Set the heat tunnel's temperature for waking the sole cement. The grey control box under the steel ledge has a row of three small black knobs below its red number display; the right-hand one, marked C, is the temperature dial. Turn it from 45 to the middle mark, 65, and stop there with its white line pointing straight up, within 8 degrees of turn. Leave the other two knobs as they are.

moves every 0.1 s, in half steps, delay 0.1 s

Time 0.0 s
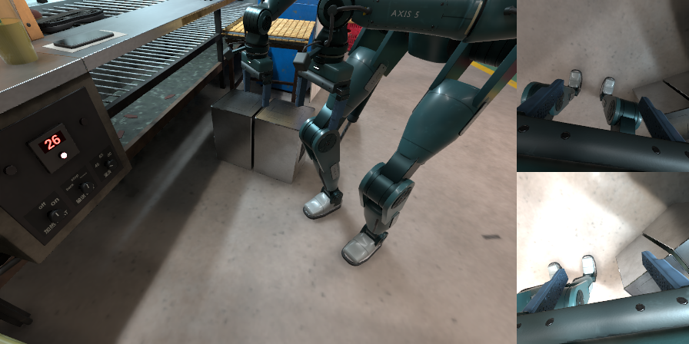C543 R502596432499600499449501586110e548507481 L539577375497600502449497586110e605513343

hold
R500504500 L500504500
R500514500e500514500 L500514500e500514500
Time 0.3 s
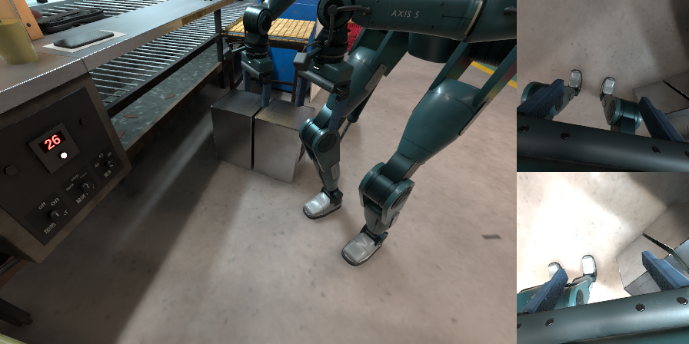C543 R502597432499600499449501586110e548507481 L539577375497600502449497586110e605513343

R500528500e500530500 L500528500e500532500
R500542500e500542500 L500540500e500542500
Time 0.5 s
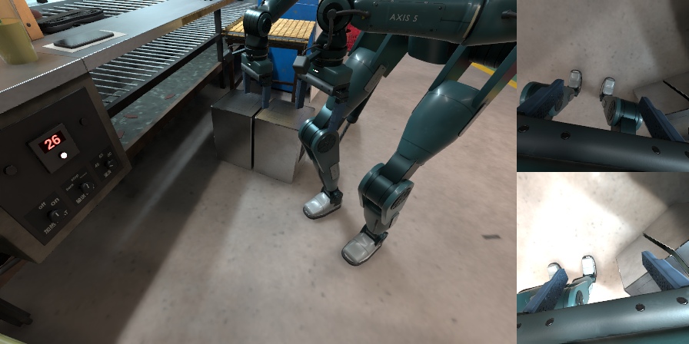C543 R502598432499600499449501586110e548508481 L539578375497600502449497586110e605514343

R500550500e500544496 L500550500e500542502
R500550500e500544496 L500552500e500542502
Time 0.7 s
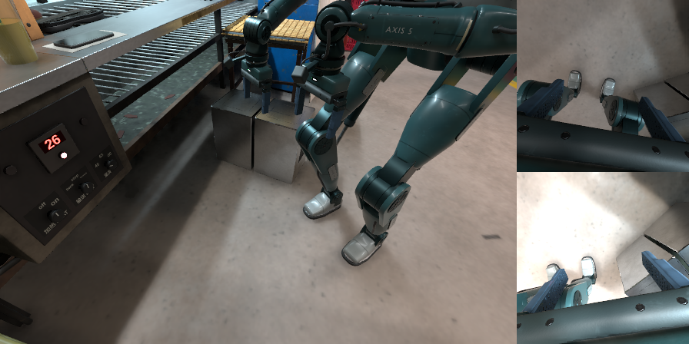C543 R502604432499600499449501586110e548512481 L539584375497600502449497586110e605519343

R500546500e500542498 L500548500e500542500
R500544500e500542500 L500542500e500542500
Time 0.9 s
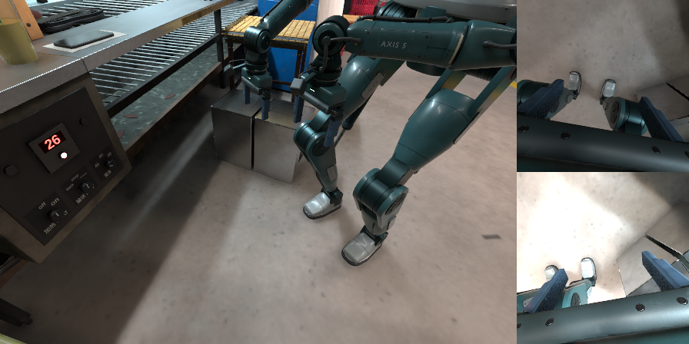C543 R502609432500600499449501586110e548517481 L539590374497600502449497586110e605523343

R500540500e500540500 L500540500e500542500
R500538500e500540502 L500538500e500540500
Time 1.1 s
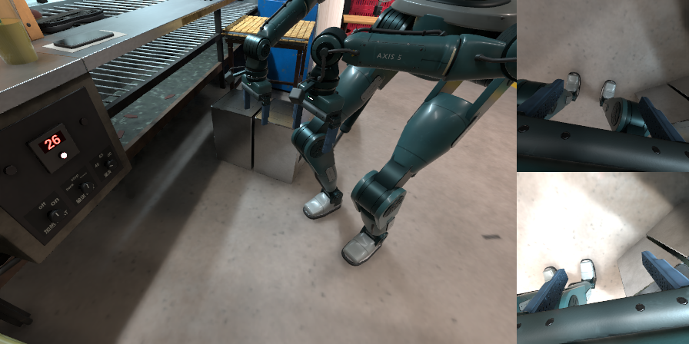C543 R502613432500600499449501586110e548522480 L539593375497600502449497586110e605528343

R500538500e500540502 L500538500e500540500
R500538500e500540502 L500538500e500540500
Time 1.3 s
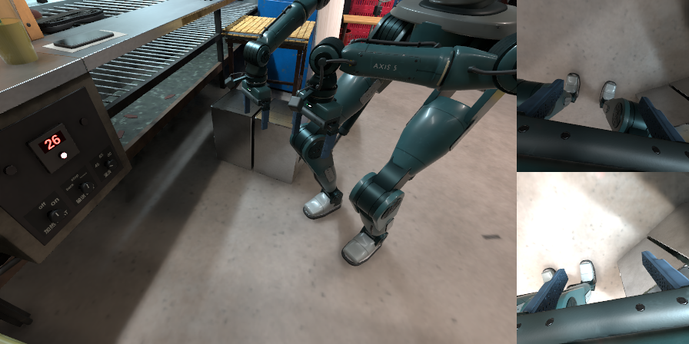C543 R502618432499600499449501586110e548526481 L539599375497600502449497586110e605532343

R500540500e500540500 L500540500e500540500
R500542500e500542500 L500542500e500540500
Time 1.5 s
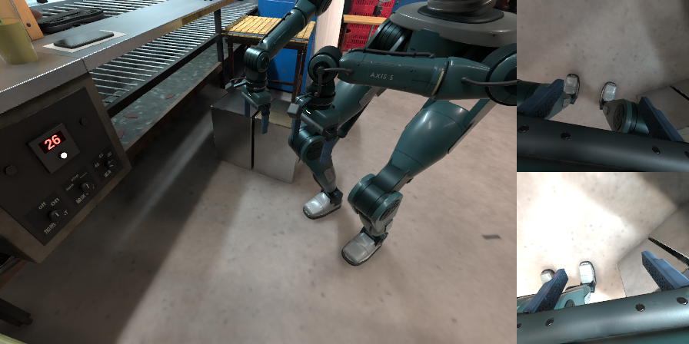C543 R502621432499600499449501586110e548530481 L539602375497600502449497586110e605537343

R500536500e500540502 L500536500e500542498
R500522500e501534506 L500522500e500536498
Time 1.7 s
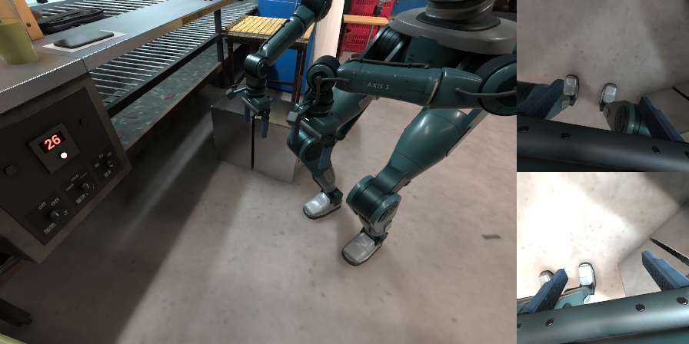C543 R502627432499600499449501586110e548535481 L539608375497600502449497586110e605541343

Re501516506 L500508500
R500502500
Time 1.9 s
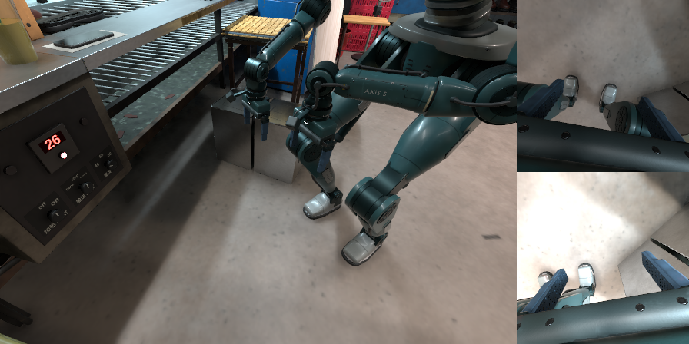C543 R502629432499600499449501586110e548539481 L539609375497600502449497586110e605545343

hold
hold
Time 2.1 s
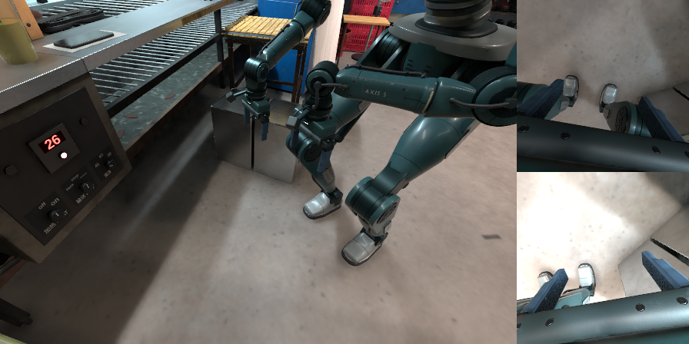C543 R502629432499600499449501586110e548539482 L539609375497600502449497586110e605546343

hold
L500502500
R500500500e500506504 L500508500e500506500
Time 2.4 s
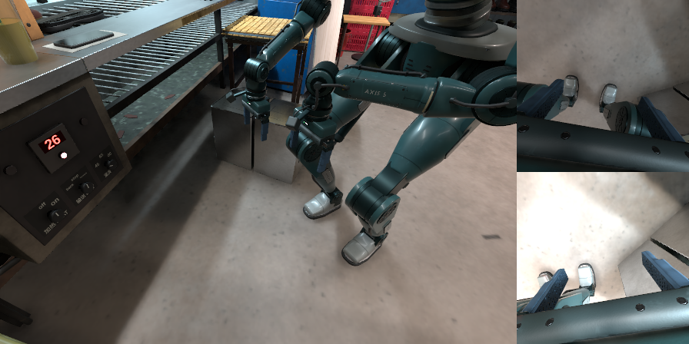C543 R502629432499600499449501586110e548539481 L539609375497600502449497586110e605546343

Re501512508 L500516500e500516500
Re501520512 L500524500e500524500
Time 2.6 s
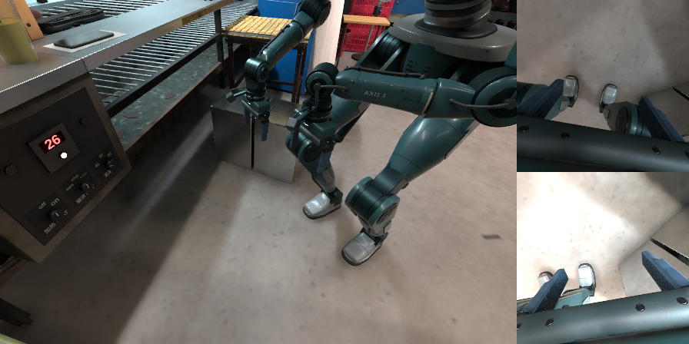C543 R502629432499600499449501586110e548540482 L539611375497600502449497586110e605546343

Re501520512 L500524500e500526500
Re499518510 L500520500e500522500
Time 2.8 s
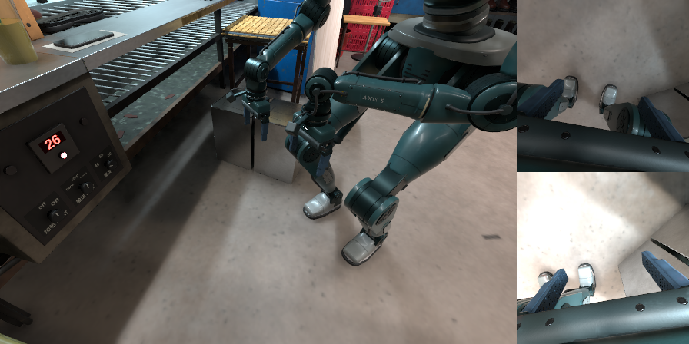C543 R502629432499600499449501586110e548542483 L539613375497600502449497586110e605549343

L500512500e500512500
hold
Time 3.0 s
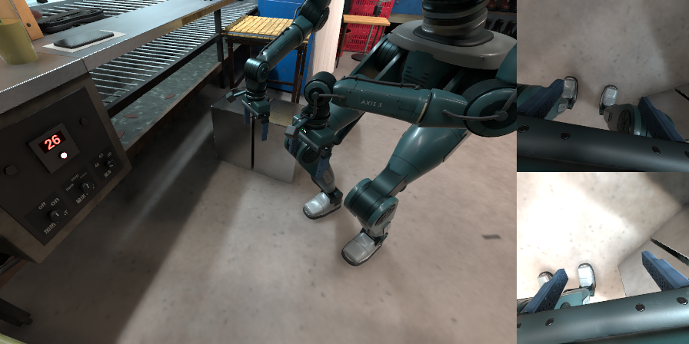C543 R502629432499600499449501586110e548544484 L539615375497600502449497586110e605551343

hold
hold
L500500498
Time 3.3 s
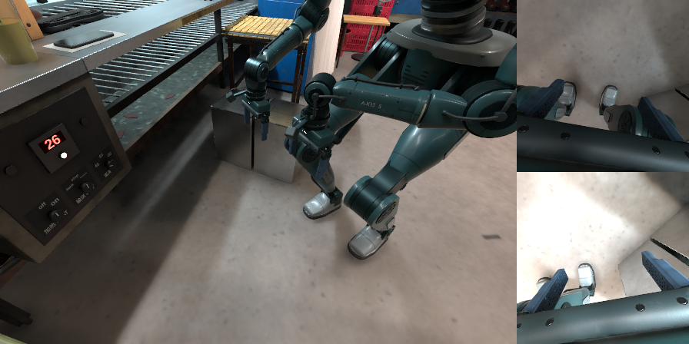C543 R502629432499600499449501586110e548544484 L539615375497600502449497586110e605552343

L510500485
L519500470
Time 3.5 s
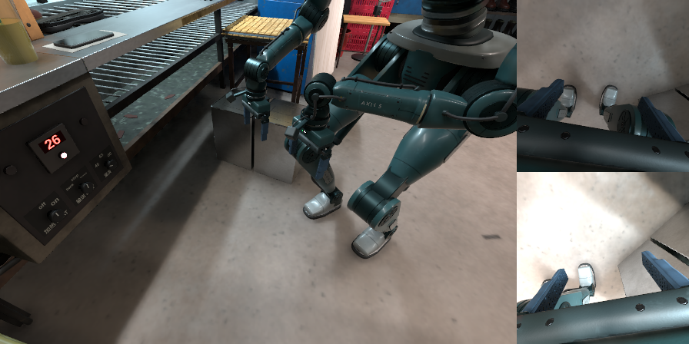C543 R502629432499600499449501586110e548544484 L539615374497600502449497586110e605552343

L525500454
L528500445
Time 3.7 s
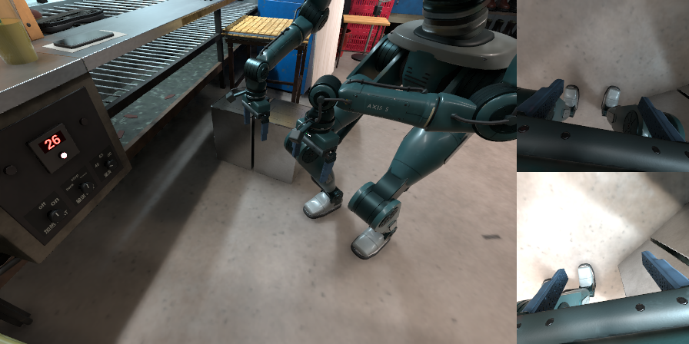C543 R502629432499600499449501586110e548544484 L541615371497600502449497586110e607552340

L537502434
L544504428
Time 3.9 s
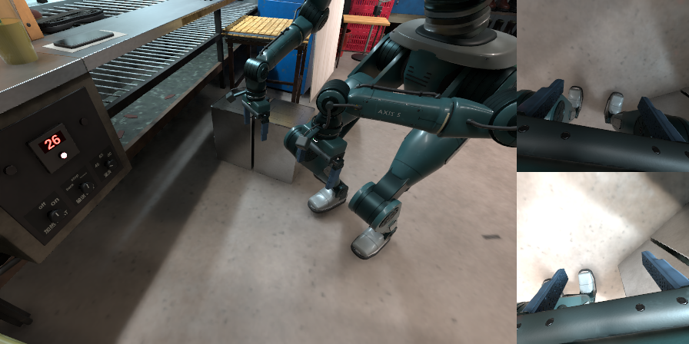C543 R502629432499600499449501586110e548544484 L545615364496600502449497586110e611552336

L546502422
L547500419
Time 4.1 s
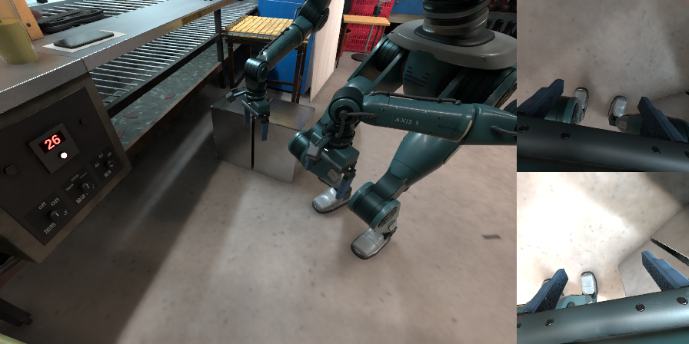C543 R502629432499600499449501586110e548544484 L550616355496600502449497586110e617551331

L548500413e553478441
L552500409e555472439
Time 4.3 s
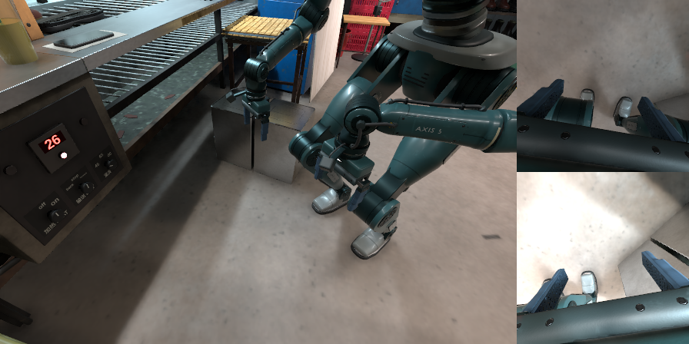C543 R502629432499600499449501586110e548544484 L555615346496600502449497586110e623550325

L550498411e552468445
L547498417
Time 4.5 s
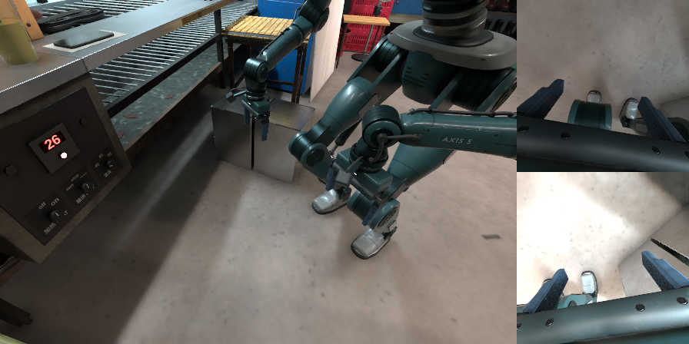C543 R502629432499600499449501586110e548544484 L559615338496600502449497586110e629547319

L545502420
L542502424
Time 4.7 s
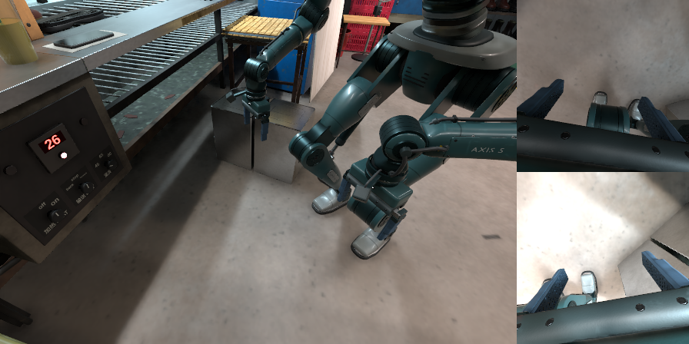C543 R502629432499600499449501586110e548544484 L565615327496600502449497586110e634543313

L537502434
L532500441
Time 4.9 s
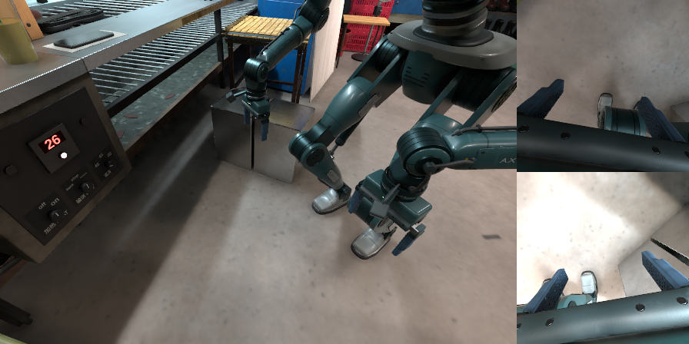C543 R502629432499600499449501586110e548544484 L570615319497600502449497586110e639539309

L527502451
L520502462
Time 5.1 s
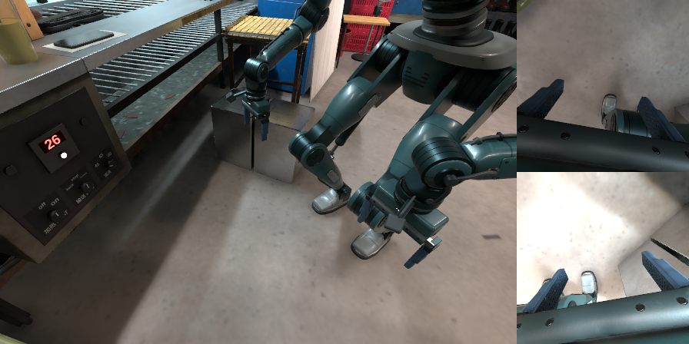C543 R502629432499600499449501586110e548544484 L572615314496600502449497586110e642536306

L512500479
hold
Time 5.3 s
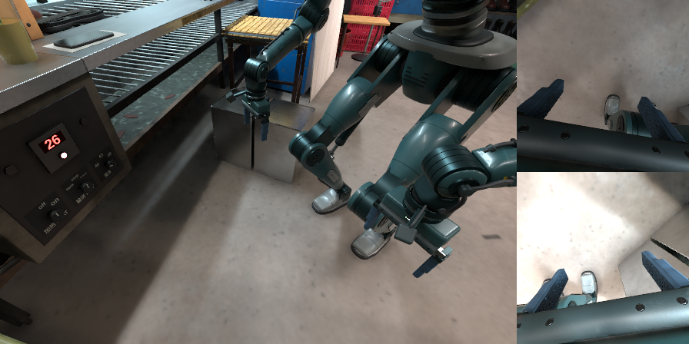C543 R502629432499600499449501586110e548544484 L574616310497600502449497586110e644534304

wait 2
L500502502
L500504500
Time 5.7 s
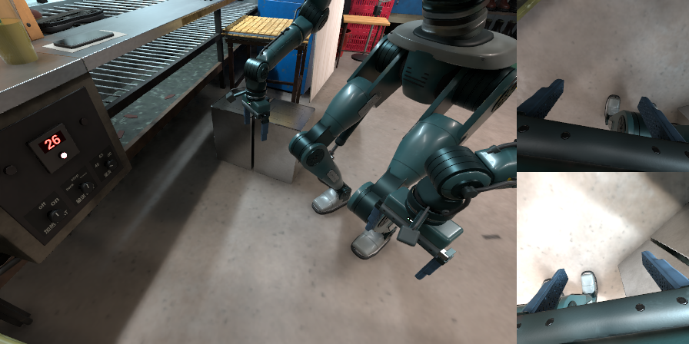C543 R502629432499600499449501586110e548544484 L575615309497600502449497586110e644534304

Re500506504 L500508500e498506498
Re499510506 L500510500e500512496
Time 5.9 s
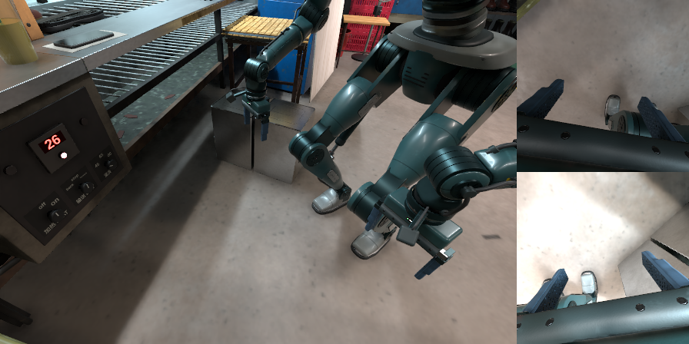C543 R502629432499600499449501586110e548544484 L575616309497600502449497586110e644534304

Re501514506 L500512500e500516498
R500498500e501514506 L500516500e500518500
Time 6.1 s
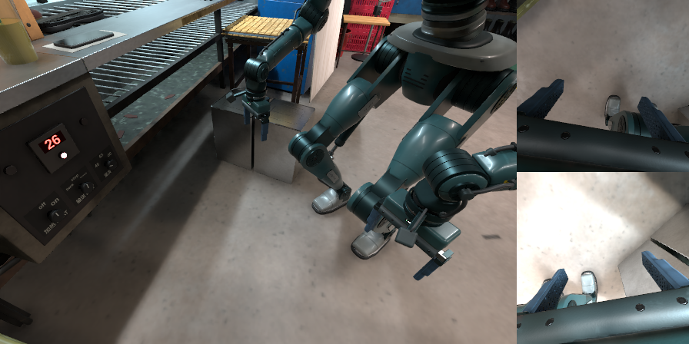C543 R502629432499600499449501586110e548545485 L575617309497600502449497586110e644535304

Re499516508 L500520500e500520500
Re497518510 L500524500e500524500
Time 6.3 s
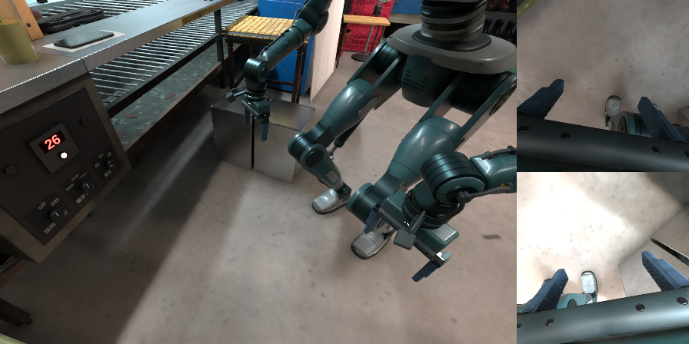C543 R502629432499600499449501586110e549546485 L575619309497600502449497586110e644537304

Re497520510 L500526500e500526500
Re499524510 L500528500e500530500
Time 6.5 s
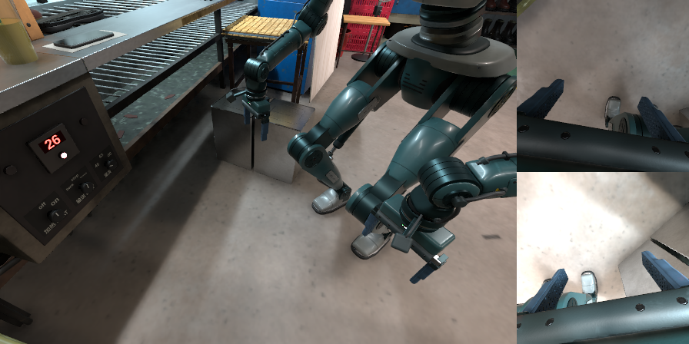C543 R502629432499600499449501586110e548548486 L575621309497600502449497586110e644540304

Re499526510 L500532500e500532500
Re497528512 L500534500e500534500
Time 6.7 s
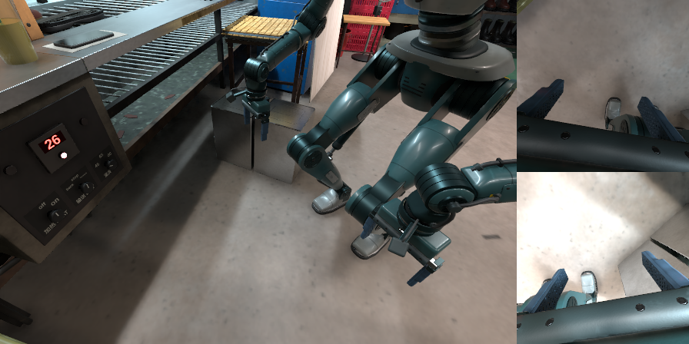C543 R502629432499600499449501586110e548551487 L575624309497600502449497586110e644543304

Re495530512 L500536500e500536500
Re495532512 L500538500e500540500
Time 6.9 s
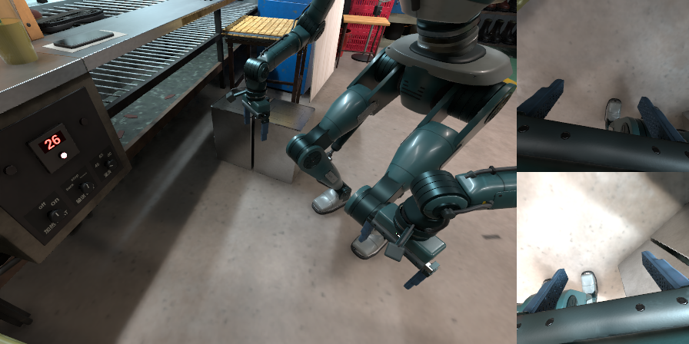C543 R502629432499600499449501586110e548554489 L575627309497600502449497586110e644547304

Re495534512 L500540500e500542500
R500498500e495534510 L500542500e500542500
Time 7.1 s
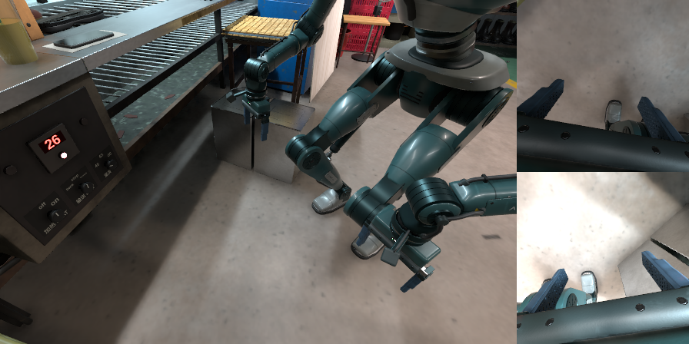C543 R502629432499600499449501586110e548557490 L575633309497600502449497586110e644551304

Re495534510 L500544500e498542500
Re493534507 L500546500e498542500
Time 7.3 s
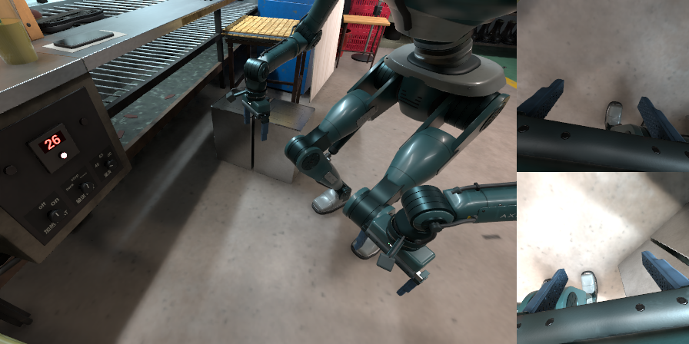C543 R502629432499600499449501586110e547561491 L575637309497600502449497586110e644556304

Re491534507 L498546500e498542502
Re491534507 L500546500e500542502
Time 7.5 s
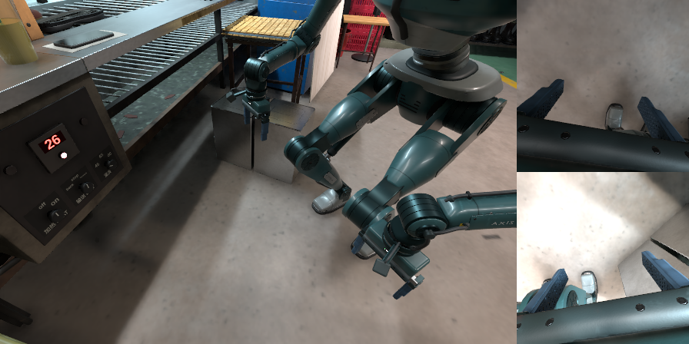C543 R502629432499600499449501586110e546565492 L575641309497600502449497586110e644560304

Re491536505 L500546500e500544502
Re491536505 L500546500e500544502
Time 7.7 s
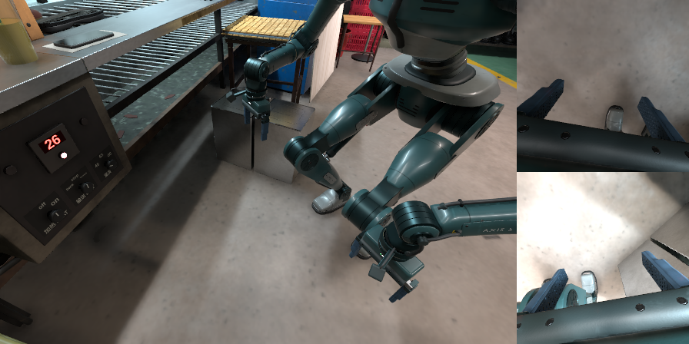C543 R502629432499600499449501586110e546568493 L575646309497600502449497586110e644565304

Re489536505 L500544500e500542500
Re490536503 L500542500e500542500
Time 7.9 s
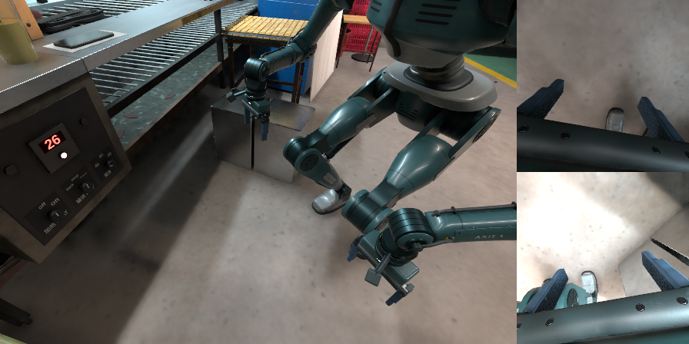C543 R502629432499600499449501586110e545572494 L575652309497600502449497586110e643570304

Re490538503 L500540500e500542500
Re490538501 L500542500e500542500
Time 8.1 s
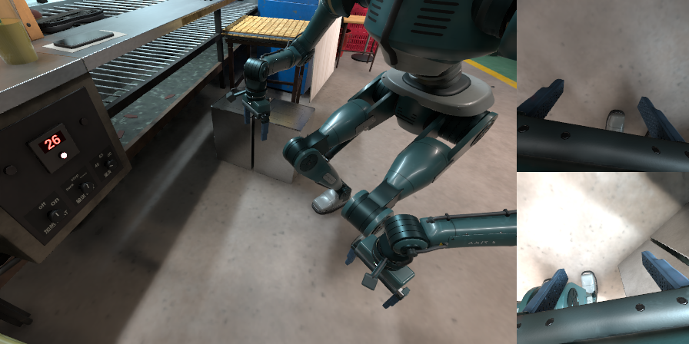C543 R502629432499600499449501586110e544576494 L575657309497600502449497586110e643574304

R500502500e488538501 L500542500e500542500
Re488536501 L500538500e500540500
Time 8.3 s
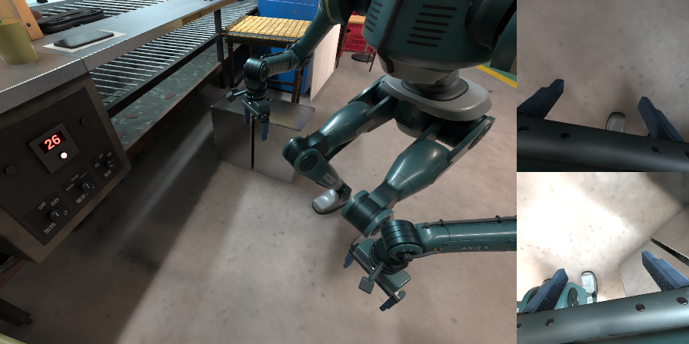C543 R502629432499600499449501586110e543580494 L575662309497600502449497586110e644579304

Re488536499 L500538500e500540498
Re486538499 L500536500e500538498
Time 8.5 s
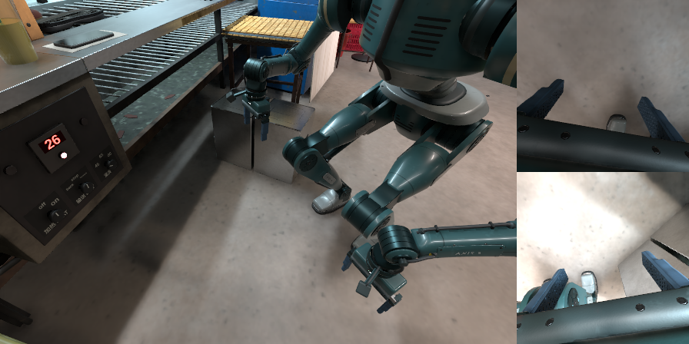C543 R502629432499600499449501586110e541584495 L575665309497600502449497586110e644583304

Re486538497 L500532500e502538498
Re486536497 L500530500e502536498
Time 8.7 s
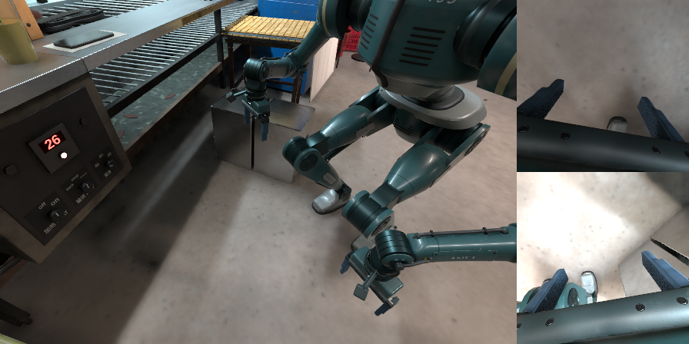C543 R502629432499600499449501586110e540588494 L575670309497600502449497586110e644588304

Re488530497 L500528500e500530498
Re490524497 L500526500e500526500
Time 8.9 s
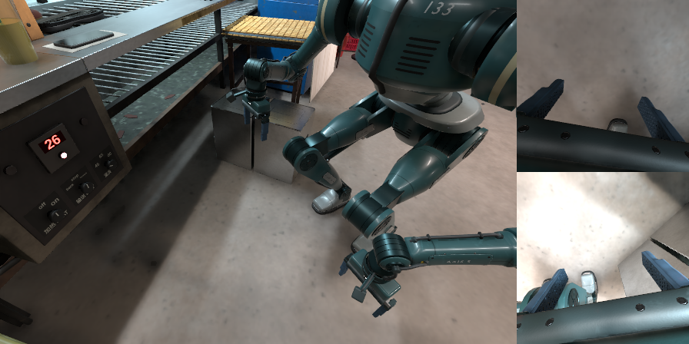C543 R502629432499600499449501586110e539592494 L575673309497600502449497586110e644592304

R500502500e492520497 L500522500e500522500
Re492518497 L500520500e500518500
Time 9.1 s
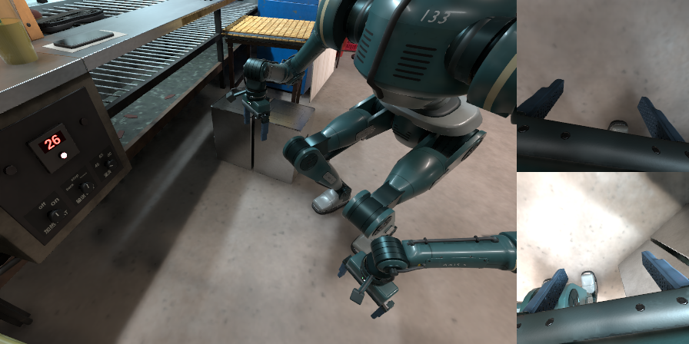C543 R502629432499600499449501586110e537595494 L575676309497600502449497586110e644594304

L500514500e500514500
L500512500e500512500
